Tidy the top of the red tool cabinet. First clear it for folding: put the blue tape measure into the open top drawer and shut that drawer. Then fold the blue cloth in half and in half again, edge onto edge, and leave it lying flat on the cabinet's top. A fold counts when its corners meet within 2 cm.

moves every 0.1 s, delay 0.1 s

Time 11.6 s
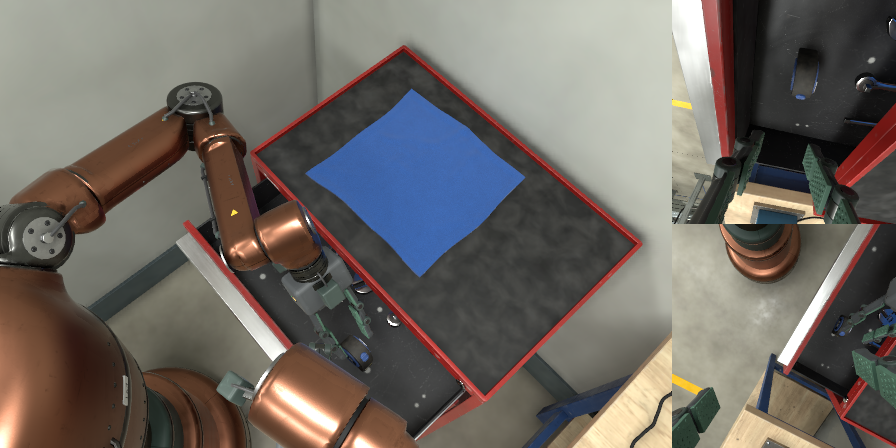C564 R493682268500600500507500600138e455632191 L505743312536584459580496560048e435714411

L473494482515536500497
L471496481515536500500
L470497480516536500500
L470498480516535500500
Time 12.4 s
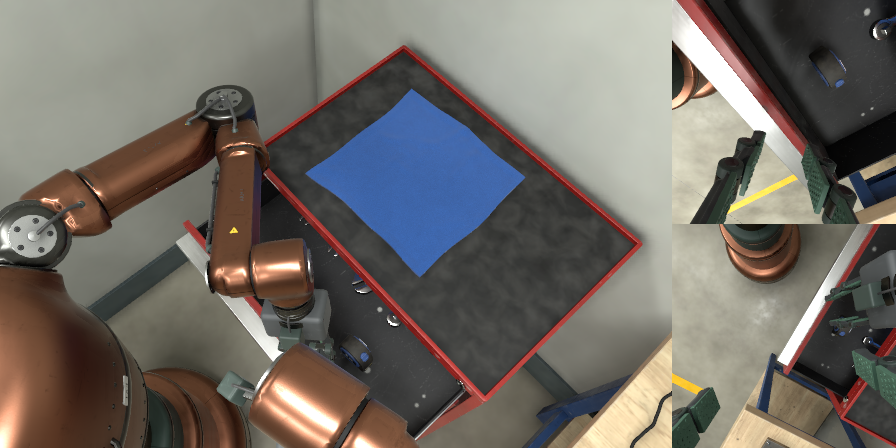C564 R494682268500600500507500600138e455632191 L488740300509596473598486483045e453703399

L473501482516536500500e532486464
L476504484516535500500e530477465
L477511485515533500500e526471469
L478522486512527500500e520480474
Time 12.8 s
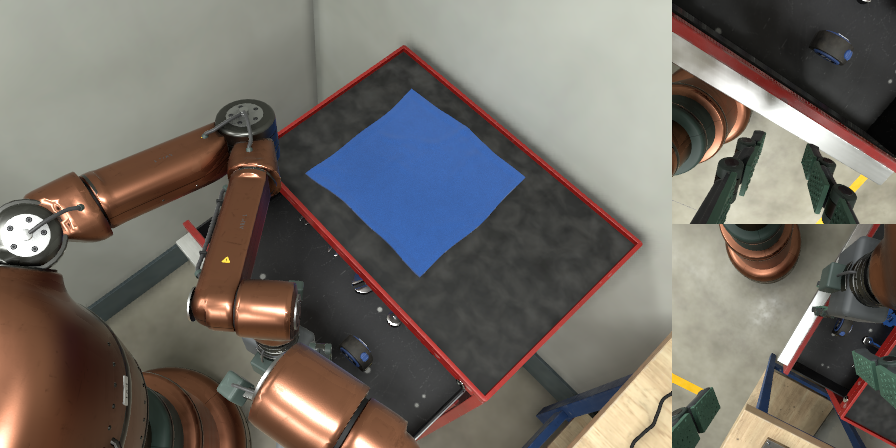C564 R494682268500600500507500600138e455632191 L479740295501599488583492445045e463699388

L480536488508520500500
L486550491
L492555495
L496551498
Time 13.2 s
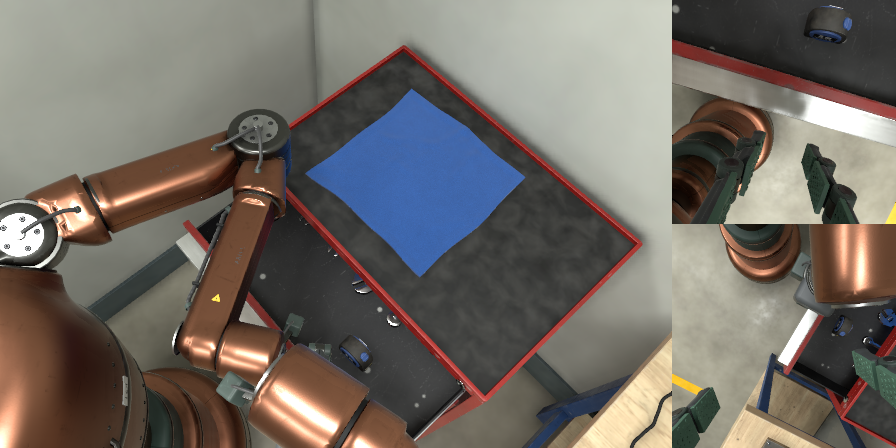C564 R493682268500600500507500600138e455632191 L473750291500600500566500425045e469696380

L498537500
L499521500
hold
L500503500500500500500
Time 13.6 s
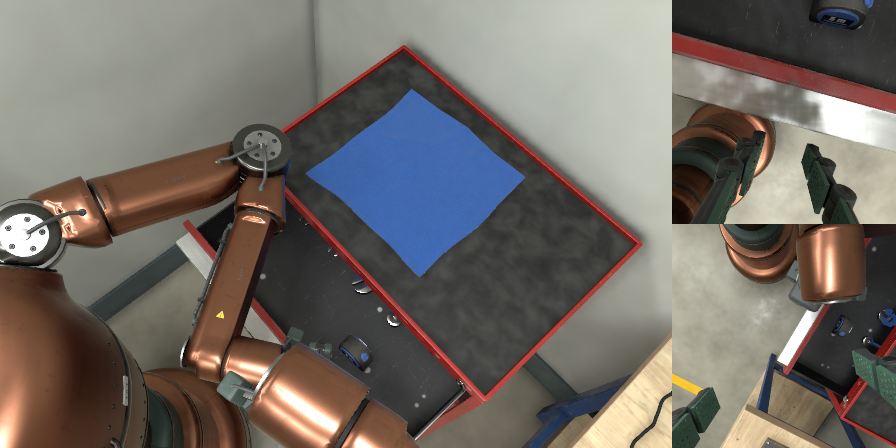C564 R494682268500600500507500600138e455632191 L472764290500600500565500424045e467705380

hold
hold
hold
hold
L507499506
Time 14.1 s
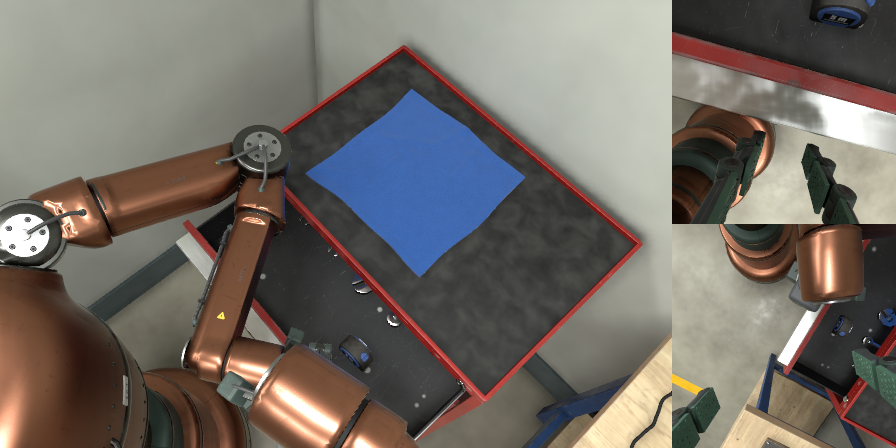C564 R494682268500600500507500600138e455632191 L472765290500600500565500424045e467706380

L514499512
L522499519
L526500523
L531500528
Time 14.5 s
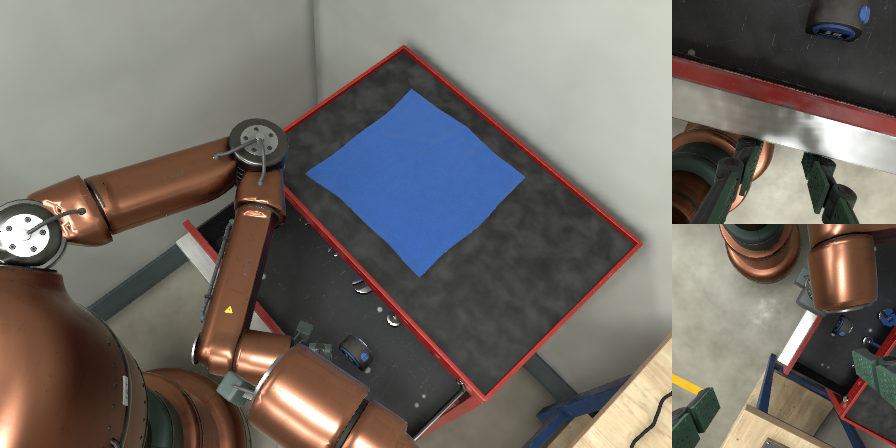C564 R494682268500600500507500600138e455632191 L476765294500600500565500424045e465704382

L540500535501500499497
L544500539
L546500540
L546499539
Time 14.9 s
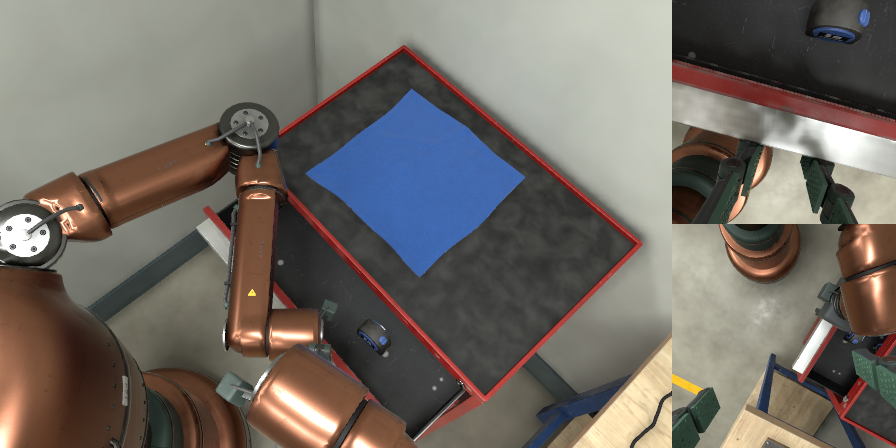C564 R493682268500600500507500600138e455632191 L487765304500600500565500424043e462702389

L545499539
L545499539
L545499539
L540499534
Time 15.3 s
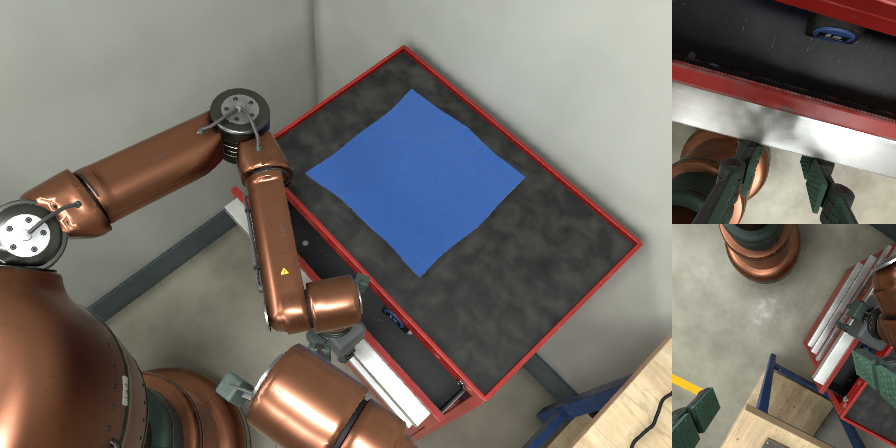C564 R493682268500600500507500600138e455632191 L501765316500600500565500424043e458699394

L533499528
L524499520
L517499514
L513499510
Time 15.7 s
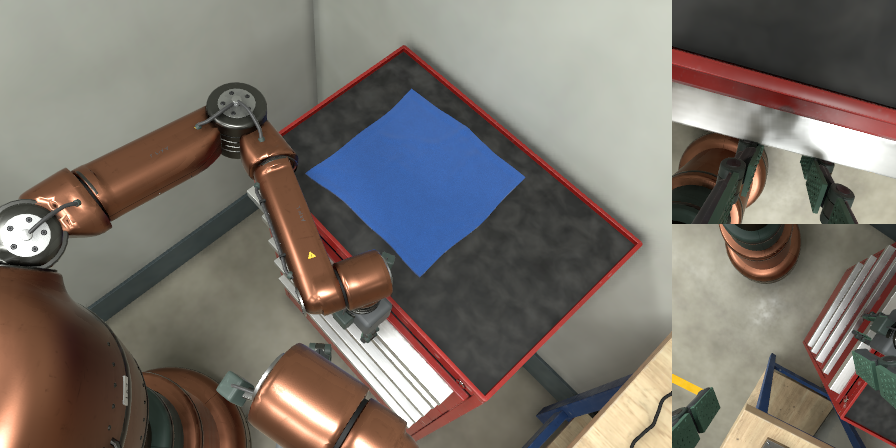C564 R494682268500600500507500600138e455632191 L511765324500600500565500424042e457698396

L510499508
L507499506
hold
hold
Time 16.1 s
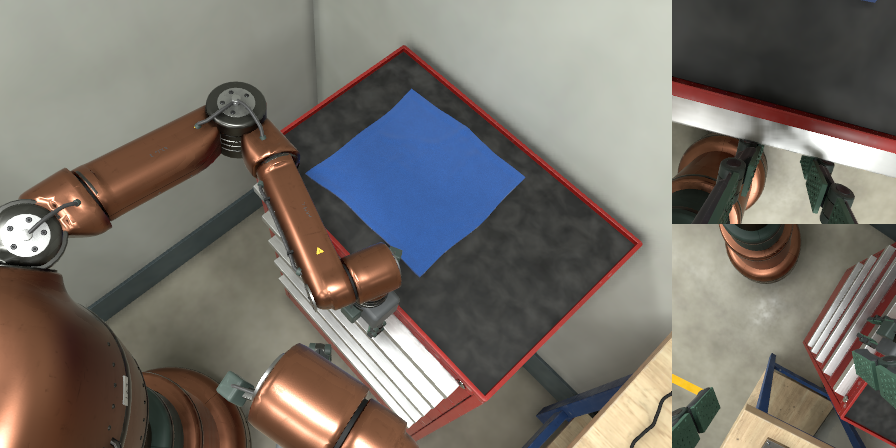C564 R493682268500600500507500600138e455632191 L514765326500600500565500424042e457697396

hold
R504504507502506500496 L496494497
R508509513505512501489 L490487491
R513515523508521502500 L486472488500500500503
R515520529510528502485 L486460488500500500503
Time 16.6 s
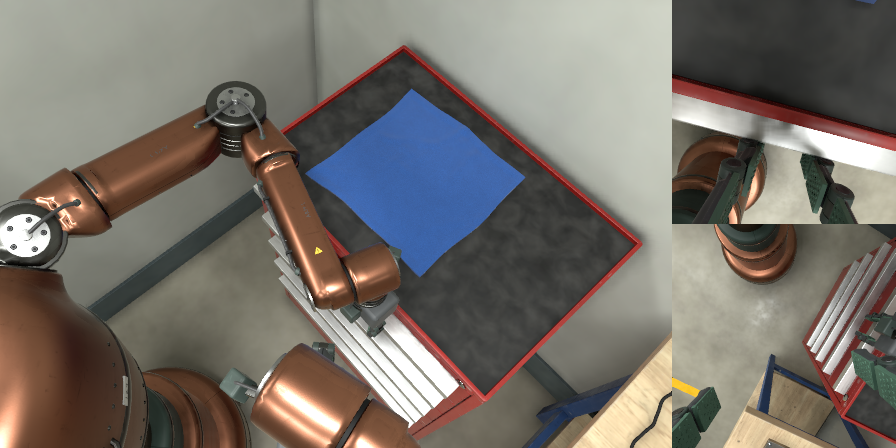C564 R494683269500600502512498599134e455633192 L513763326500600500565500424042e457697396

R518523533512533502500 L491450494
R519524535513535502491 L494446501
R520525536513535502500 L494449514500497501500
R520525537513536502488e507512506 L491456526500493501497
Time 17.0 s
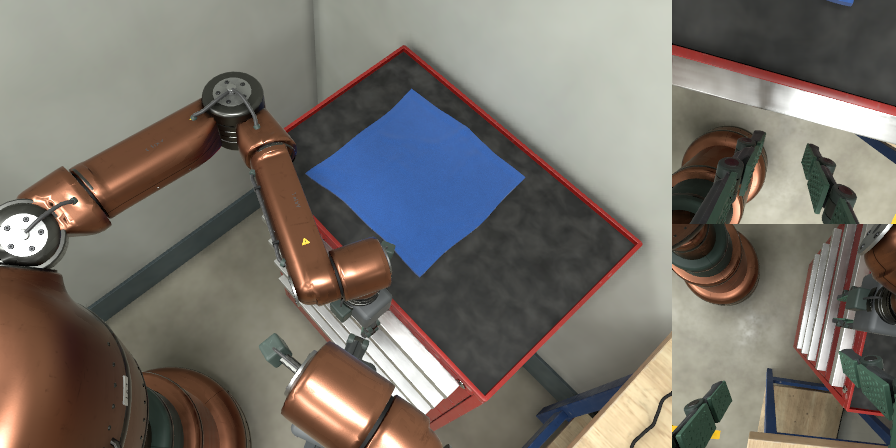C564 R500690279500599514544488589116e459638194 L510749323501600500565499424045e457690396

R521524537514536502500 L488468539499488500500
R520524538514536502488 L485480547499485499500
R520524537514536502500 L484490553499483499500e458480535
R521524536514536501489 L484496554500483499500
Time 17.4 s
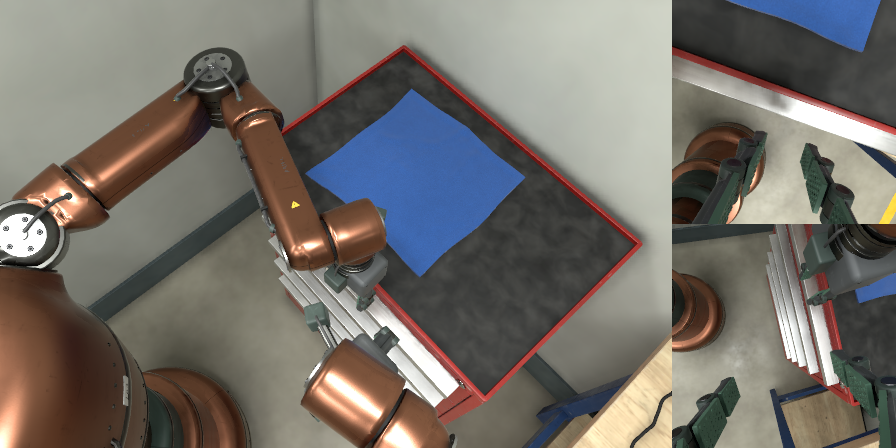C564 R507698291505596527575479562100e461642197 L506737334501600500573499432042e451683404

R521524536514536501500 L484498555500483499500
R521525536514536501488 L483500555500483499500
R520525536514536502500 L483500556499483499497
R521525536513536502489 L483500556499483499500
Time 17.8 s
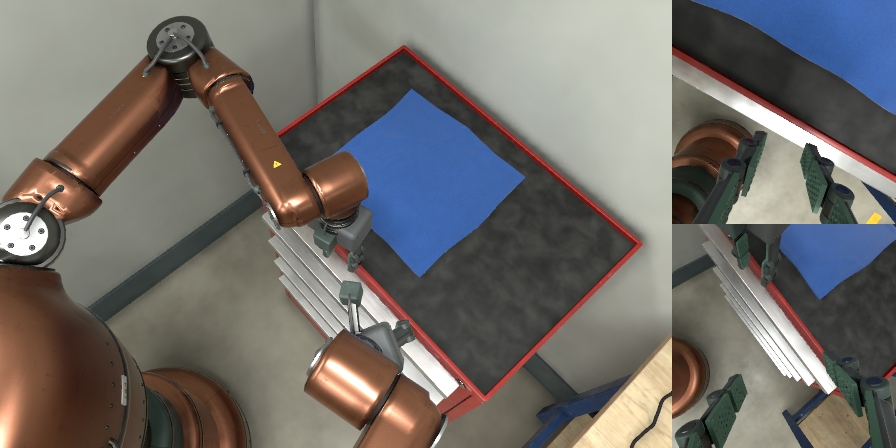C564 R514705302516592536593474524086e463644201 L502736351503600499585497447042e436677414

R520524536513536502500 L483499555499483499500
R520524536513536501489 L483499555500484499500
R521524536513536501500 L484499555500484499500
R521523536514536501488 L484499555500484499500
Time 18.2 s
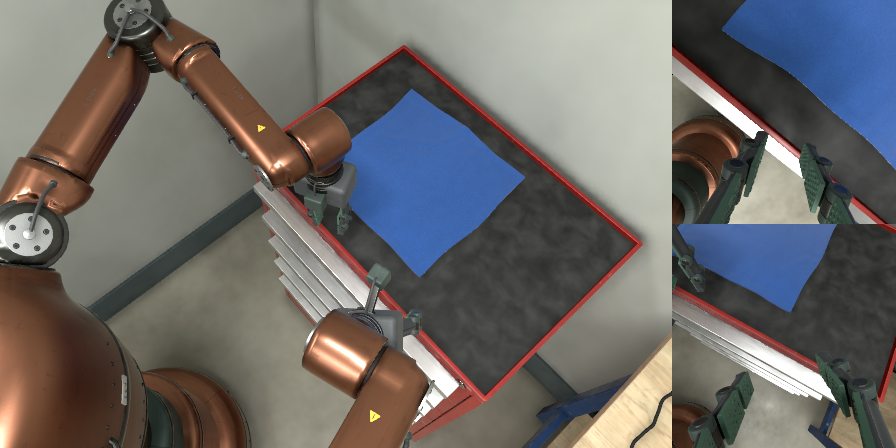C564 R520714314529587539596476482071e465645210 L496737369504600499593495464039e420670422

R521524536514536501500 L484499555500483499500
R521523536514536501489e492497554 L483499554500483499500
R521524535513536501500e490501560 L484498551500484499500
R521524535513536501489e488506564 L486499545500486499497
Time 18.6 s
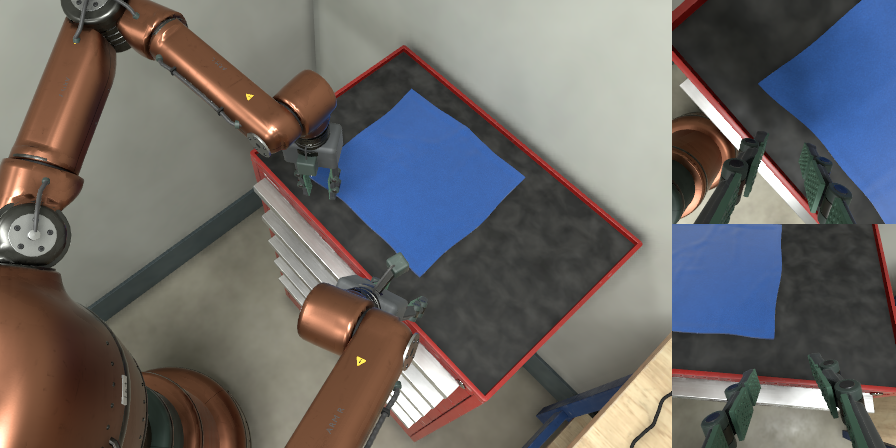C564 R527722326543582538581484443056e464645224 L491736387506600499598494481039e406661424

R521523535513536501500e487513565 L489499536500489499500
R521522535513535501490e485519566 L492499525500492499500
R519521532512533501500 L495499515
R517519529511530501496
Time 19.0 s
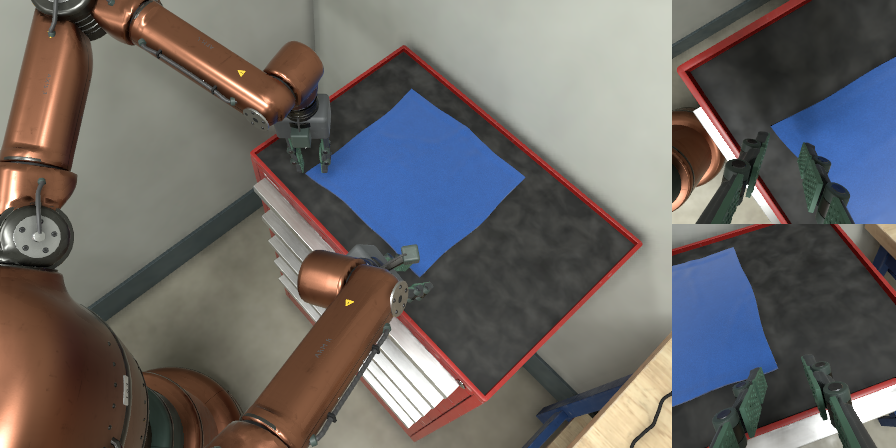C564 R534730337554579529553496415041e461649244 L488736400507600500600493495036e398656423

R513515522508524500500
R509510515506517500500
R505505508
R502502503502504499500
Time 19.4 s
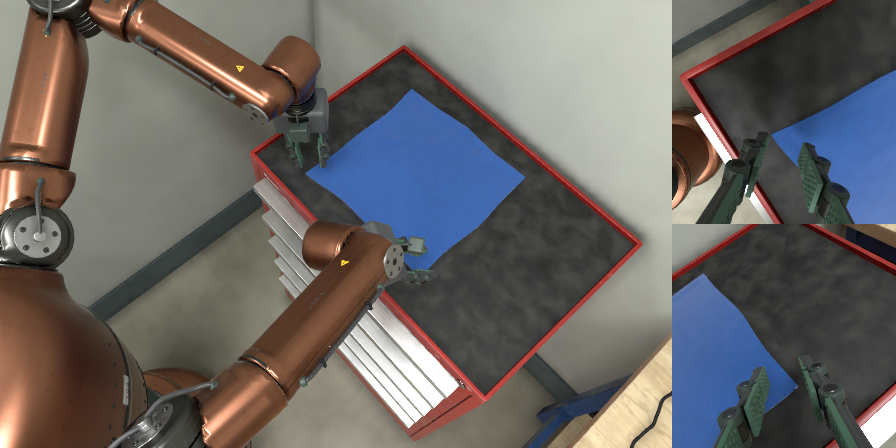C564 R539735345560577521526505404037e457658260 L487736402507600500600493497036e397655423

hold
R500500500
hold
hold
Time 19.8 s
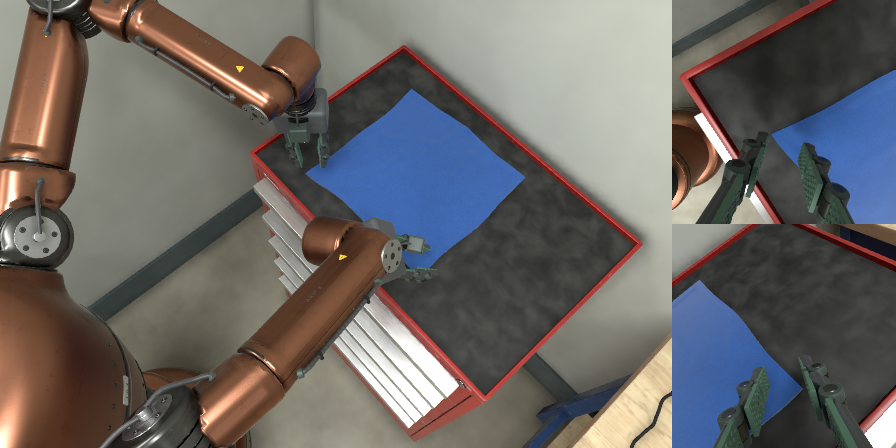C564 R540736346561576520523507403037e456660262 L487736402507600500600493497036e397655423

R499506500 L500507499
R499514500 L500514499
R499521500 L499521499
R500523500 L499522499
R500521500 L499522499
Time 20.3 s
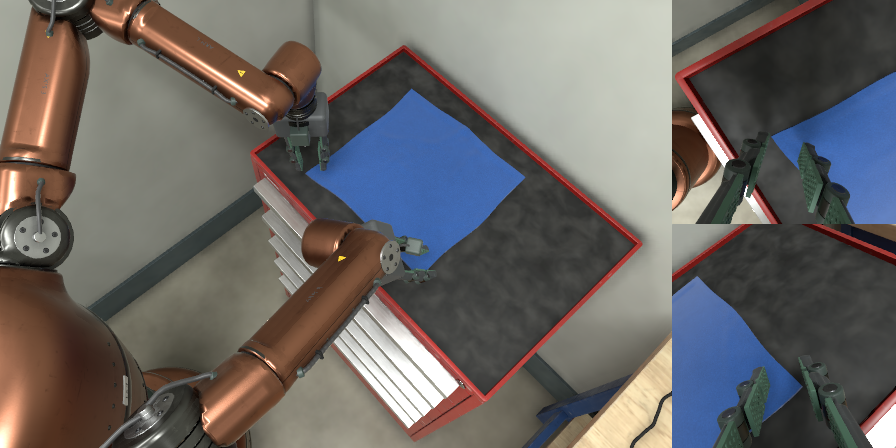C564 R540739346561576520523507403037e456662262 L487740401507600500600493497036e397656424

R499519499 L499519498
R499513499 L500513499
R499507500
hold
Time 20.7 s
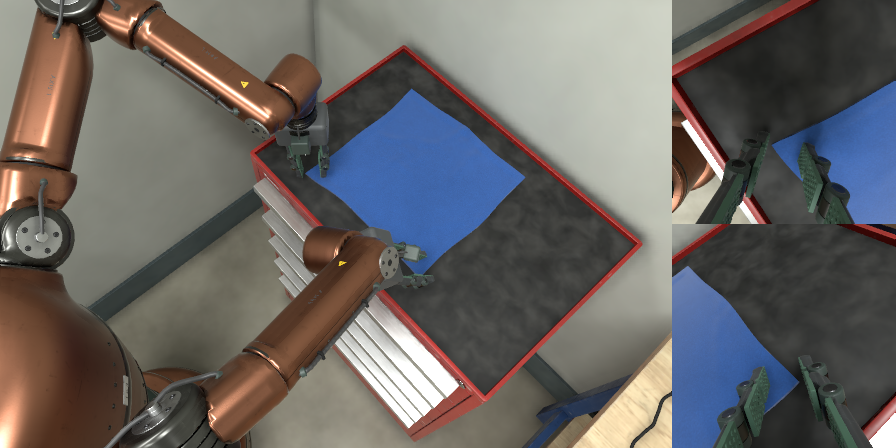C564 R540746346561576520523507403037e457665263 L487746401507600500600493497036e398657424

hold
R499502503500500501488 L502501499500500501489
R498502505500500501476 L505501499500500501477
R497503508 L508502499
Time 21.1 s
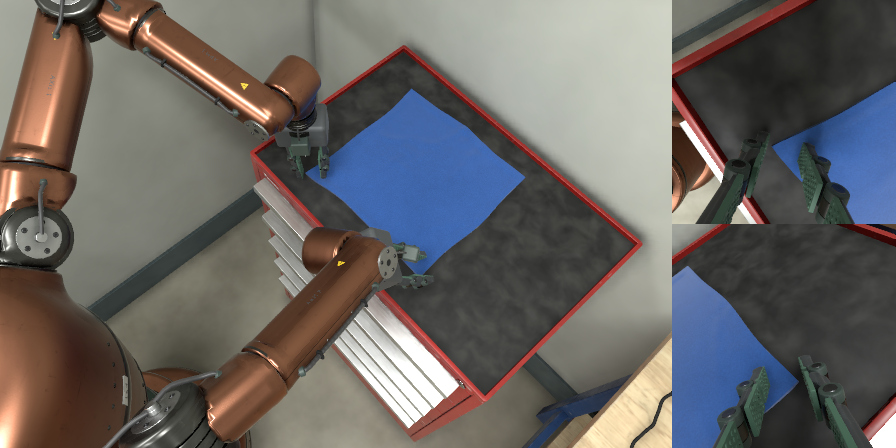C564 R540746346562576520523507403037e456665263 L487746401507600500600493497035e399658424

R497503509500500500490 L509502500500500500490
R497502509500500500490 L508501500500500500490
R498501507500500500491 L507500500500500500492
R498496505500500500490 L505495499500500500490
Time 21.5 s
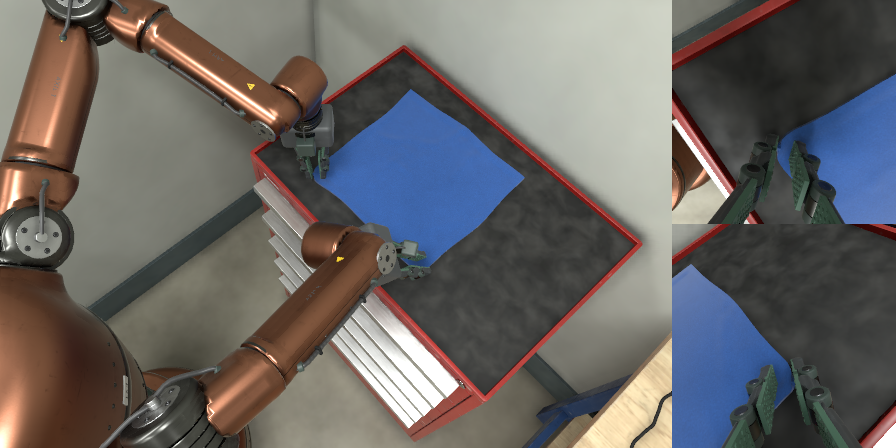C564 R539746349562576520523507403022e456667265 L490747401507600500600493497019e401660424

R498491502500500500491 L503490499500500500493
R498486500500500500494 L500486499
R498485498500500500494 L499484499
R499488498 L499488499500500500495
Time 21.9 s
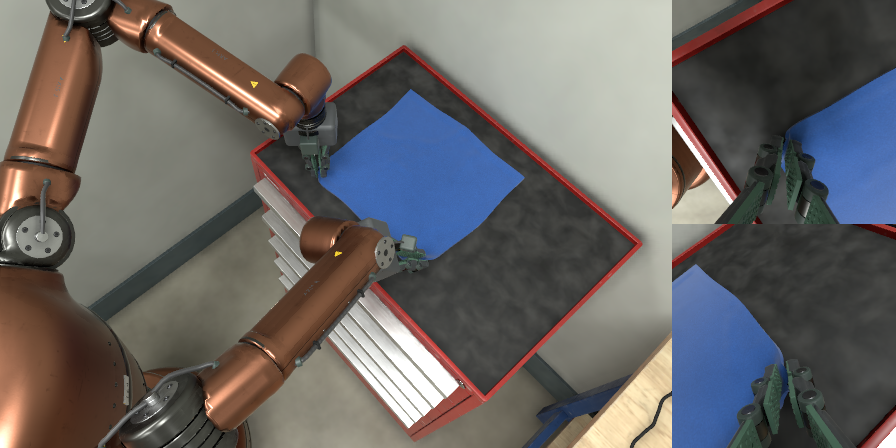C564 R538744350562576520523507403007e455667266 L491745401507600500600493497006e401660424

R500494499
hold
hold
hold
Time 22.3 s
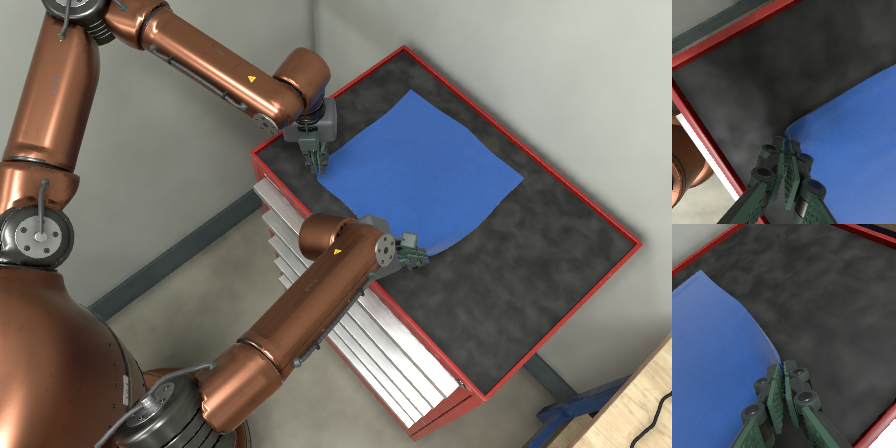C564 R538741350562576520523507403005e455665265 L491742401507600500600493497003e401659424

hold
hold
hold
R493497488500501500500 L495497490
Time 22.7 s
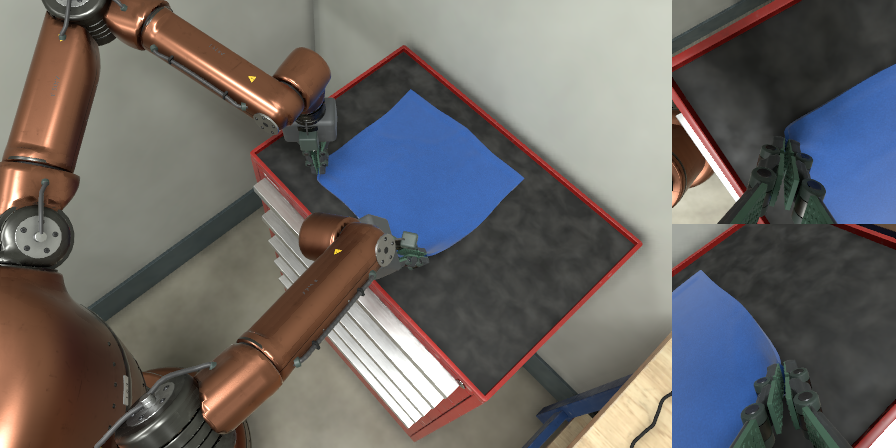C564 R538741350561576520523507403005e455665265 L491742401507600500600493497002e401659424

R486494476 L489493480500501500500
R478488463500502500500 L484488469500502500500
R473484456500503500500 L480484463500503500500
R470479454 L477480462500503500500
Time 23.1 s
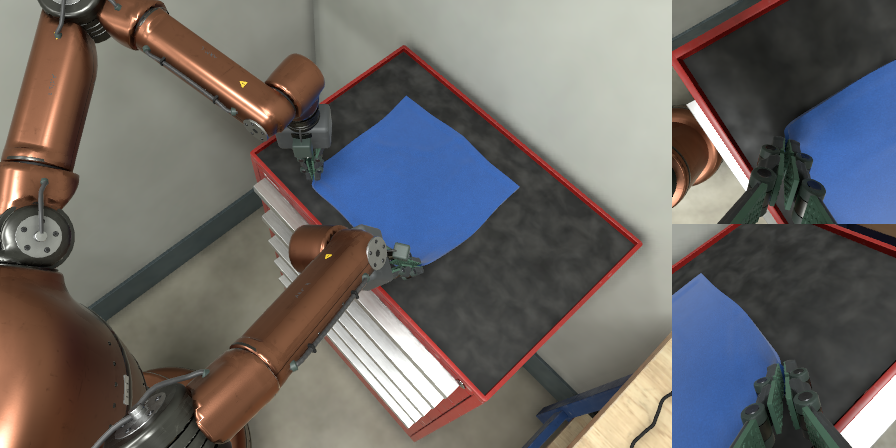C564 R534740343562576519521507403005e455656261 L488740395507600500600493495002e400658424

R469475456500503501500 L476476463
R470469460 L474471465
R469464464e481448474 L472465466500501501500
R470460469 L471461469
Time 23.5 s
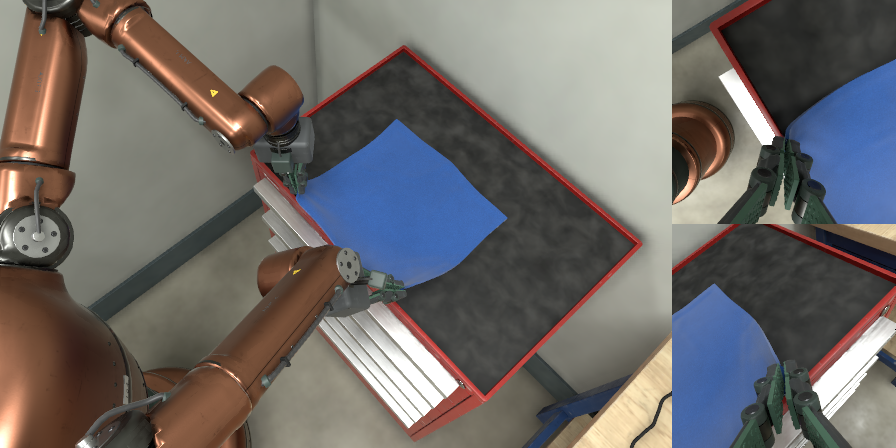C564 R524732329563576518519508402005e452637252 L480732383508600500599492493002e396654423

R471459473 L472460473
R476462478 L476464478
R481469483 L480470483
R488480489 L487481489
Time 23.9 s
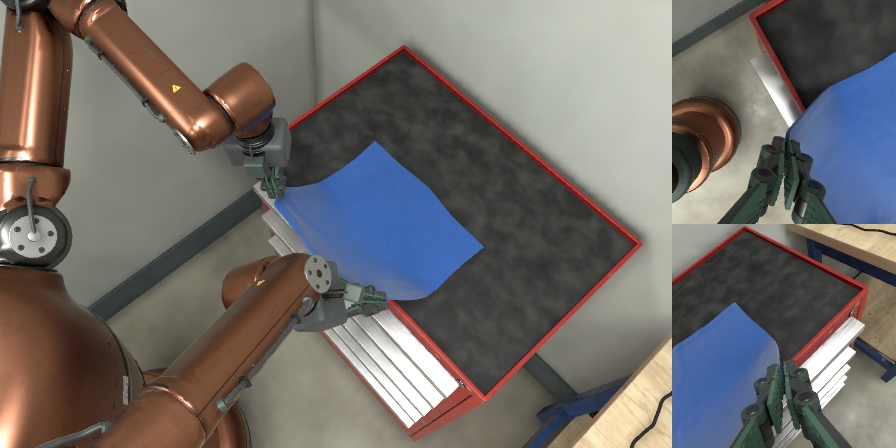C564 R515719321563576518519508402005e445622244 L471720375508600500599492493002e391649422

hold
L498497498
hold
hold
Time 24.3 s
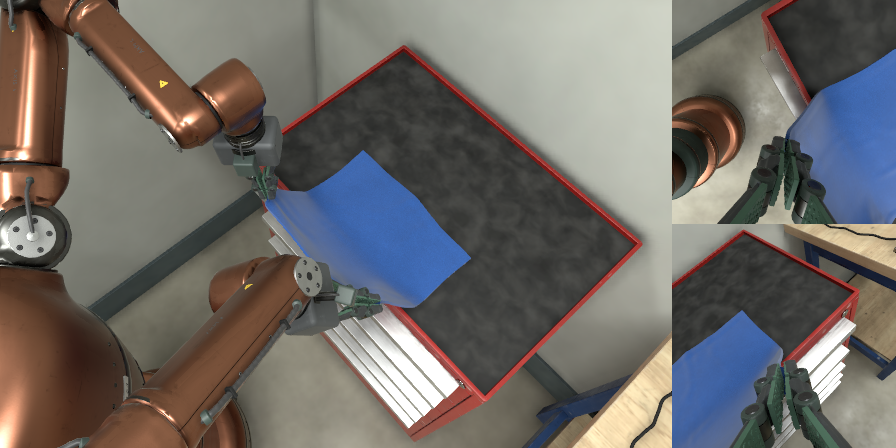C564 R513716319562576517519507402005e443618240 L469716373507600500600493493002e389648421

hold
hold
R500499499
hold
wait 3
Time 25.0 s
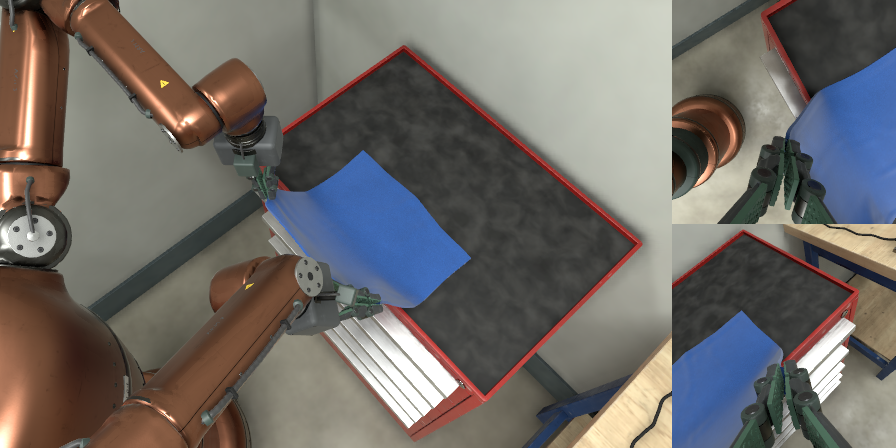C564 R513715319562576517519507402005e443618240 L469716373507600500600493493002e389648421

R509502507502500497500 L511501508500501500500
R520504515504501494500 L523503517
R532507525507501491500 L536506528500502500500
R540509531509502489500 L544509534
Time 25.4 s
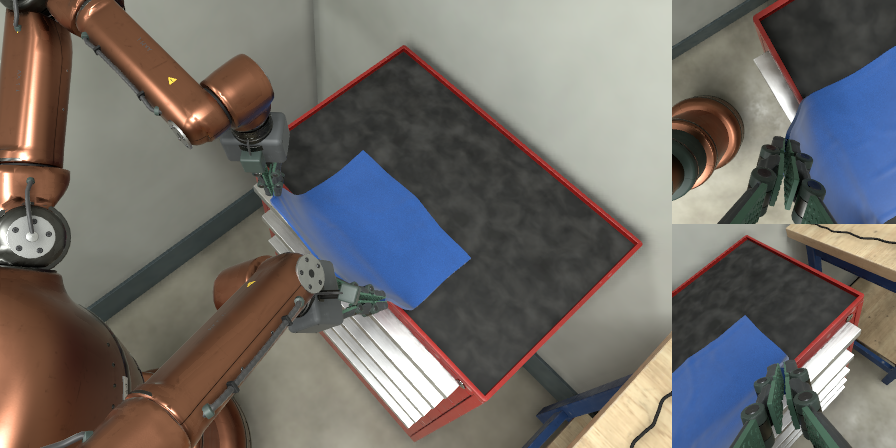C564 R517716321565574519518509402005e443619242 L473717375507600499599493492002e391649422

R544511535510502488500 L548511538
R545513536511501486500 L549513539
R546516537511500485500e498537550 L548516539501501499500e532522502
R546520537511500485500e501545546 L547519539
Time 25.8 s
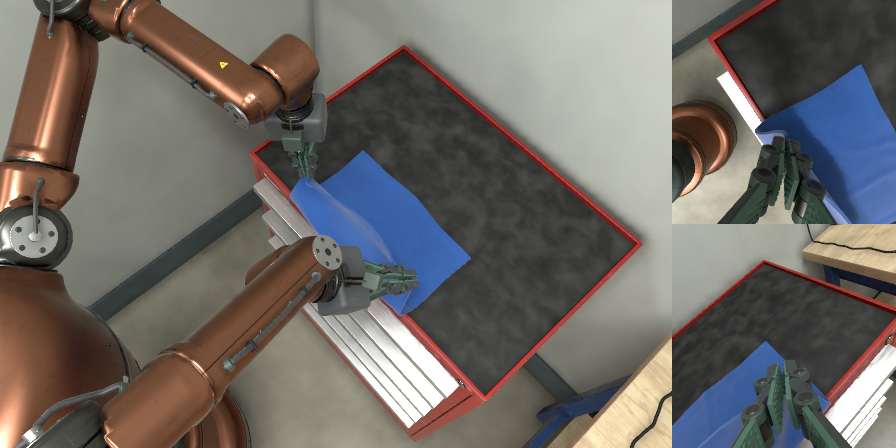C564 R531720332574563525518517403005e445627253 L488720387506600499599494491002e400656423

R543523536510500487500e509553536 L544521537
R539525533508500490500e517559522 L539523534
R536527529506500493500e521563512 L535526531
R533529526504499495500e522566506 L531528528
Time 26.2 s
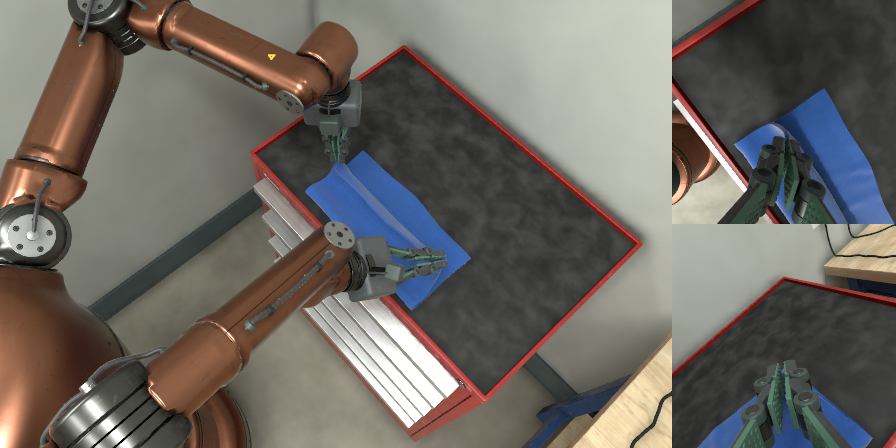C564 R545727344581550530521523405005e448643265 L502727399506600499599494490002e410664423

R528529521e518563506 L526528524
R523528516502500497500e511557506 L521527520e510514499
R518525512501500498500 L517525515e513514498
R514523510 L513521511
